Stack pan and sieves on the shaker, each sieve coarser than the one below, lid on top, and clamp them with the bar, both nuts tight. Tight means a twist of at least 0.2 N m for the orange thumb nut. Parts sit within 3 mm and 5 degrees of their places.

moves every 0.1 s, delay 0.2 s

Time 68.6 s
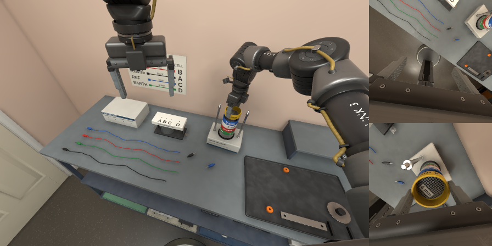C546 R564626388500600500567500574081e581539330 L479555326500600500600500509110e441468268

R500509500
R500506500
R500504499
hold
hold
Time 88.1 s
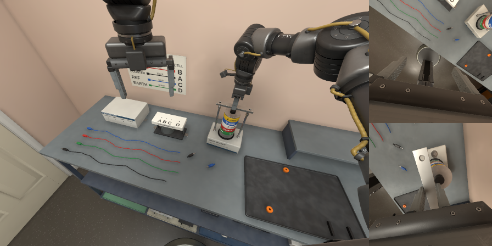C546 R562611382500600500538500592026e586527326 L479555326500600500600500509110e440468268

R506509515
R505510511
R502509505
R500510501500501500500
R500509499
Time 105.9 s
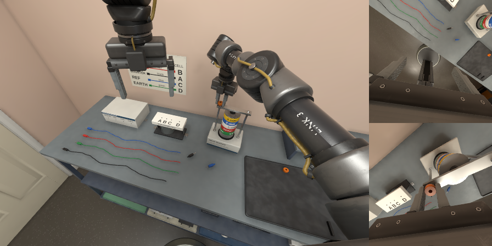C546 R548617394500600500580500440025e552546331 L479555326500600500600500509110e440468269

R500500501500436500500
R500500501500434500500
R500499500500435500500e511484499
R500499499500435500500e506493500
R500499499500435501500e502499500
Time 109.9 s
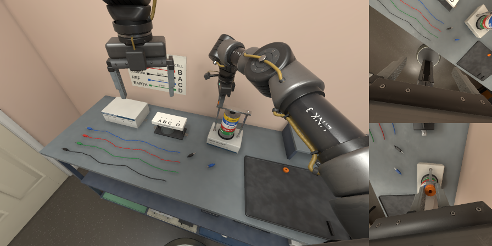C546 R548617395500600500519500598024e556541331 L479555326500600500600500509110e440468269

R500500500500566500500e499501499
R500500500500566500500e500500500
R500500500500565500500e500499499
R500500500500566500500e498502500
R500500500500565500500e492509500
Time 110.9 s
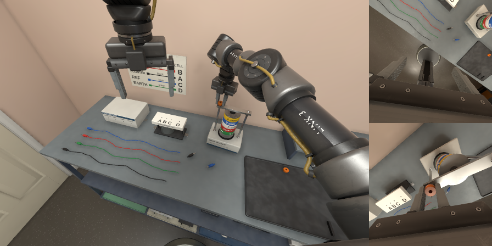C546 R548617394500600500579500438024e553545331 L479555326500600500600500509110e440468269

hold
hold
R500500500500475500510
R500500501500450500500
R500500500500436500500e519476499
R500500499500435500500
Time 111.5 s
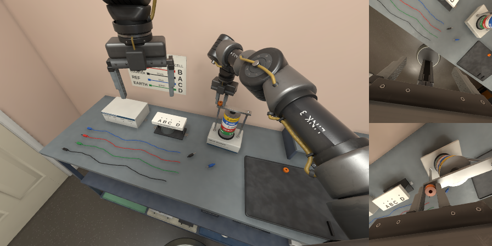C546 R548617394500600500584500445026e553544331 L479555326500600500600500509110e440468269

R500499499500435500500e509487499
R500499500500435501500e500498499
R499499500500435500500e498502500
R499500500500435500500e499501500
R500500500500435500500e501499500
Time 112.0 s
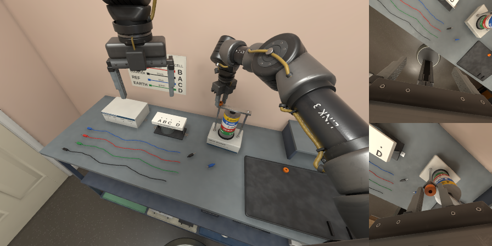C546 R548617395500600500580500560034e559537331 L479555326500600500600500509110e440468269

R501500500500435500500e500500500
R501499500500435500500e500500500
R500500499500434500500e499502500
R500500500500434500500e500500500
R499500500500435500500e500499500
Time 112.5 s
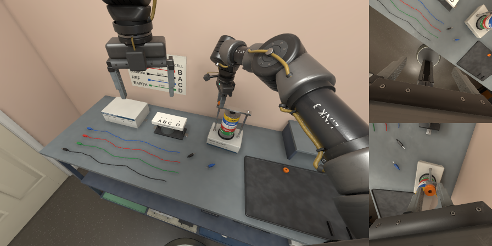C546 R548617394500600500482500598034e559537330 L479555326500600500600500509110e440468269

R500500500500435500500e500500500
R500500500500434500500e500500500
R500500500500435500500e501499500
R500499500500435500500e501498500
R500500500500434501500e499500499
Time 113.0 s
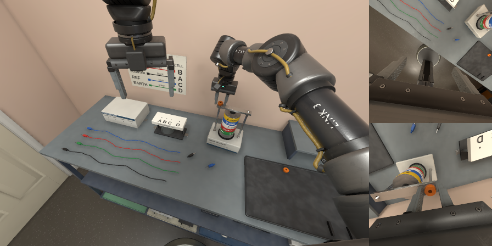C546 R548617394500600500404500527034e559537330 L479555326500600500600500509110e440468269

R500499500500435501500e500502500
R500500499500435500500e501500500
R500500500500435500500e500499500
R500500500500434500500e499500500
R500500500500442500480e498502500
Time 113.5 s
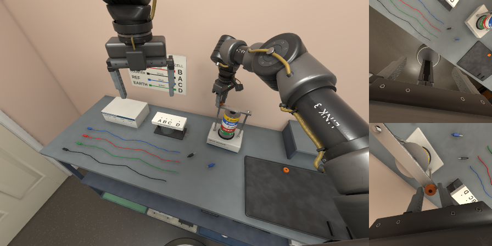C546 R548617394500600500425500433034e559537330 L479555326500600500600500509110e440468268

R500500500500484500500
R500500500500531500500
R500500499500559500500
R500500499500565500500e493510500
R499500499499565500500e497502500
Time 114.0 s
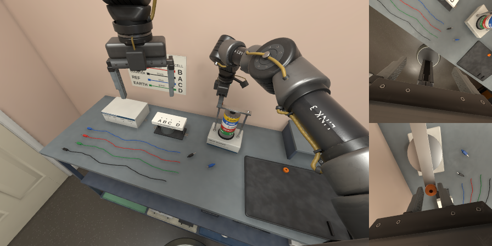C546 R548617395500600500456500410034e558539331 L479555326500600500600500509110e440468269

R500500500500565499500e499499500
R500500500500564499500e498500500
R500500500500566500500e500501500
R500500500500566500500e501500500
R500500500500566500500e500501500
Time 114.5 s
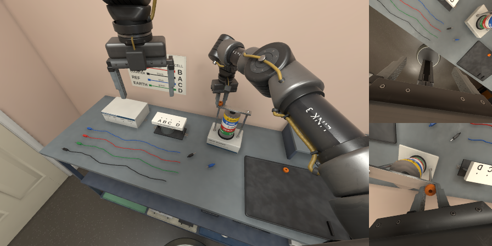C546 R548617394500600500400500499024e555541331 L479555326500600500600500509110e440468269

R500500500500566500500e501499500
R499500500500565500500e499500499
R499500500499566500500e498500500
R499500500499566500500e499499500
R499500500500566500500e501499500
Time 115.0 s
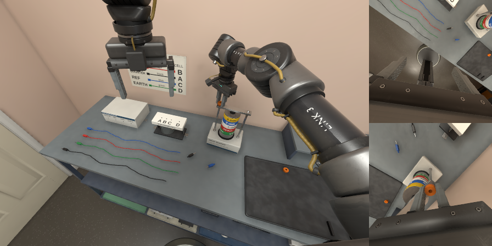C546 R548617394500600500456500590024e556541331 L479555326500600500600500509110e440468269

R499500500500565500500e500501500
R499500500499566500500e498501500
R499500501500565500500e498501499
R499500501500566500500e499500499
R499500501500566500500e500500500
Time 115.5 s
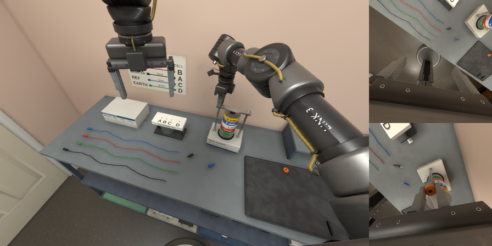C546 R548617394500600500562500578024e556542331 L479555326500600500600500509110e440468269

R499500501500565500500e499500499
R499500501500565500500e497503500
R500500501500566500500e491510500
R500500501500562500500
R500500501500541500500
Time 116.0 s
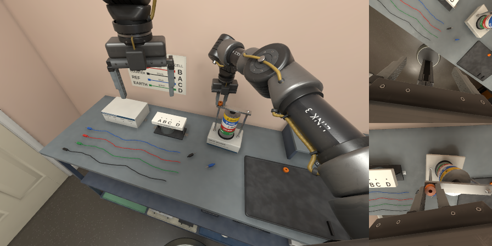C546 R548617394500600500598500479024e555542331 L479555326500600500600500509110e440468269

R500500501500517499500
hold
R500500501
hold
R500500501500486500510e507493501
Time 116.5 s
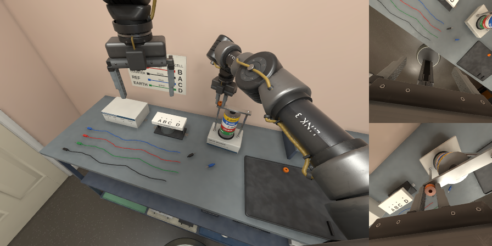C546 R548617394500600500577500436024e551546331 L479555326500600500600500509110e440468269

R500500501500463500500
R500500501500444500500
R501500500500435500500
R501500499500434500500
R500499498500435500500e507489499
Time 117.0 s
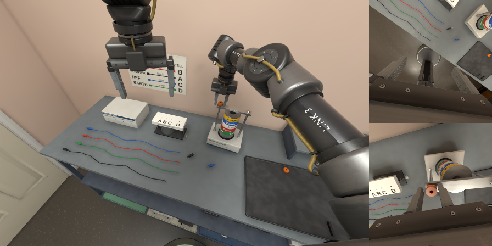C546 R548617394500600500599500483034e555542330 L479555326500600500600500509110e440468268

R500499499500436500500e502498500
R499500500500436500500e500500500
R500501501500435500500e500500500
R500500500500434500500e501499500
R501500500500435501500e501501500
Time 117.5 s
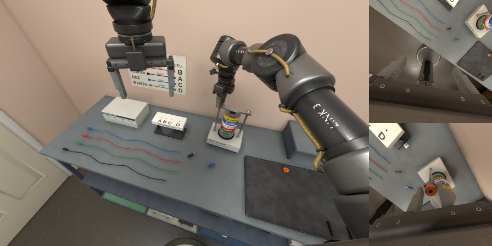C546 R548617394500600500567500574034e559537331 L479555326500600500600500509110e440468269

R500499499500435500500e500500500
R500499500500435500500e498501500
R499500500500435500500e499500500
R500500500500435500500e501499500
R500500500500434500500e501498500
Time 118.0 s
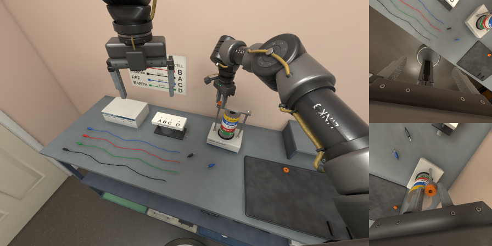C546 R548617394500600500454500589034e559537331 L479555326500600500600500509110e440468269

R500500500500435500500e500500500
R500500500500435500500e499501500
R500500499500435501500e499501499
R500499500500435501500e501500500
R500500500500435500500e501499500
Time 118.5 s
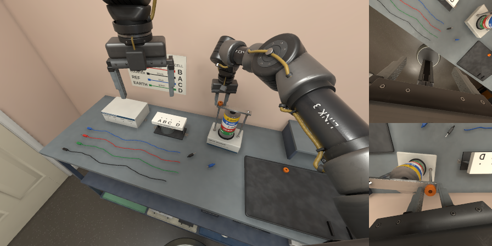C546 R548617394500600500400500508034e559537330 L479555326500600500600500509110e440468269

R500500500500435500500e500499500
R500500499500435500500e500500500
R500499499500436500500e500500500
R500500500500461500480
R500500501500509500500e492511501
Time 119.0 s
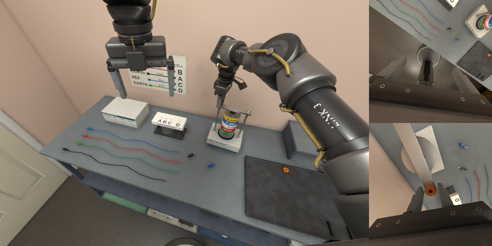C546 R548617394500600500458500409034e559537330 L479555326500600500600500509110e440468269

R500500500500548500500
R500500500500564500500e491514501
R500500500500566500500e496506500
R500500500500566500500e500500500
R500500500500566500500e500500500
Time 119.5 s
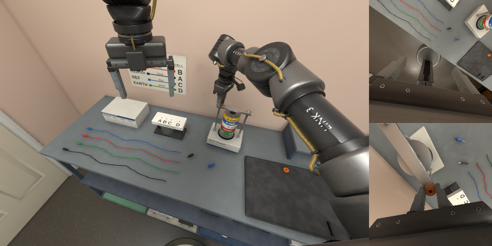C546 R549617394500600500427500432025e556541331 L479555326500600500600500509110e440468269

R500500500500566500500e500501500
R500500500500566499500e500500501
R500500500500566499500e501498500
R500500500500565499500e500498500
R500500500500565500500e499501499
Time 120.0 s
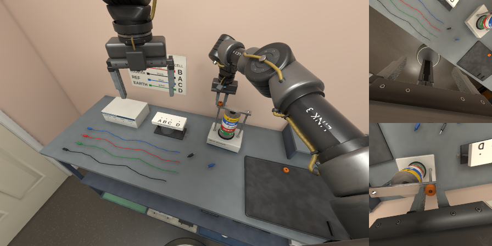C546 R548617394500600500404500527025e556541331 L479555326500600500600500509110e440468269

R500500500500566500500e499501499
R500500500500566500500e499501499
R500500500500566500500e499501500
R500500500500566500500e499501500
R499500500500565500500e500500500
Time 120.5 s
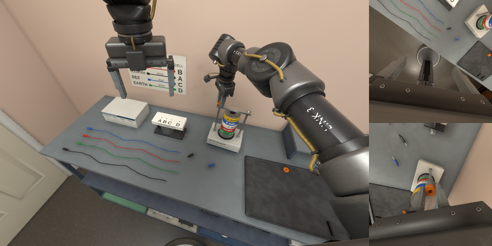C546 R548617394500600500493500600025e556542331 L479555326500600500600500509110e440468269

R499500500499566500500e499499500
R499500500499565500500e499499500
R500500500500565500500e501500500
R500500500500565500500e500501499
R500500500500566500500e498503500
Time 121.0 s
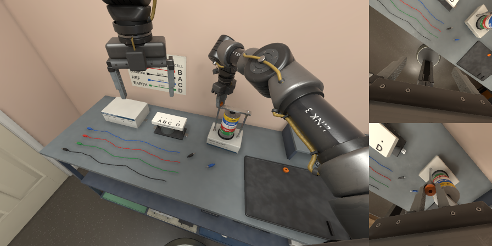C546 R548617394500600500587500550025e556542331 L479555326500600500600500509110e440468269

R500500500500566500500e495505499
R500500500500566499500
R500500500500553500500
R499500500500530500500
R499500500500510500500
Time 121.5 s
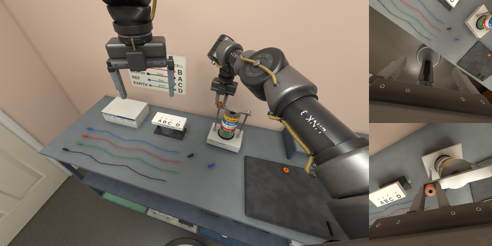C546 R548617394500600500584500445026e553544331 L479555326500600500600500509110e440468269

hold
hold
hold
hold
R499500500500475500510
R499500500500450500500
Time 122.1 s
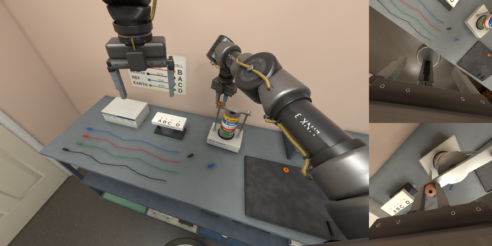C546 R548617394500600500574500433024e551547331 L479555326500600500600500509110e440468269

R499500500500435500500
R500499500500434500500
R501500499500434500500
R501500499500442501479e508491499
R501499500500480500500
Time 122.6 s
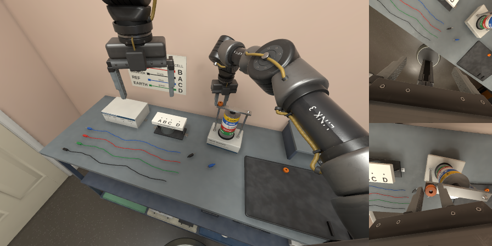C546 R548618394500600500599500514035e557540331 L479555326500600500600500509110e440468269

R500500500500522500500
R499500501500546500500e489515501
R499500501500553500500e491511501
R500500500500554500500e495506500
R500500499500554500500
